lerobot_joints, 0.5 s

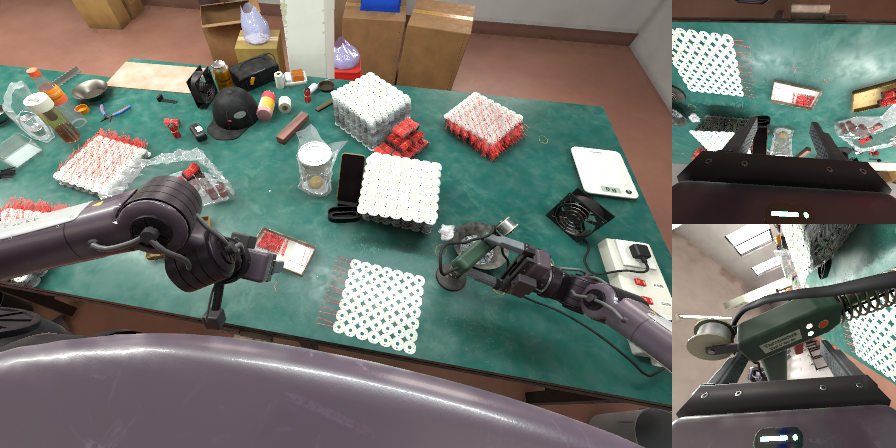R joints 30 55 -68 63 -13 75 -41, 475 -234 960, 22 98 1, -26 7 -96, 102. L joints 25 70 -47 144 -79 -49 146, 336 216 1025, 43 -1 -90, 4 100 1, 75. Torso joints 870. Base. Head 12 58. Camera 122 14 1566, 52 11 -85, 21 -98 0
{"right_j1.pos": 29.8, "right_j2.pos": 54.6, "right_j3.pos": -68.3, "right_j4.pos": 62.7, "right_j5.pos": -13.0, "right_j6.pos": 74.6, "right_j7.pos": -40.6, "right_grip.pos": 93, "left_j1.pos": 25.4, "left_j2.pos": 69.6, "left_j3.pos": -47.0, "left_j4.pos": 144.2, "left_j5.pos": -78.8, "left_j6.pos": -49.0, "left_j7.pos": 145.7, "left_grip.pos": 68, "t1.pos": 869.8, "forward.pos": 0.0, "left.pos": 0.0, "turn_left.pos": 0.0, "pan.pos": 12.0, "tilt.pos": 57.9}

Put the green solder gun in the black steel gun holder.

{"right_j1.pos": 29.7, "right_j2.pos": 55.0, "right_j3.pos": -68.3, "right_j4.pos": 62.3, "right_j5.pos": -13.0, "right_j6.pos": 75.4, "right_j7.pos": -40.7, "right_grip.pos": 93, "left_j1.pos": 25.5, "left_j2.pos": 69.6, "left_j3.pos": -47.0, "left_j4.pos": 144.2, "left_j5.pos": -78.8, "left_j6.pos": -49.0, "left_j7.pos": 145.7, "left_grip.pos": 68, "t1.pos": 869.8, "forward.pos": 0.0, "left.pos": 0.0, "turn_left.pos": 0.0, "pan.pos": 11.9, "tilt.pos": 57.9}
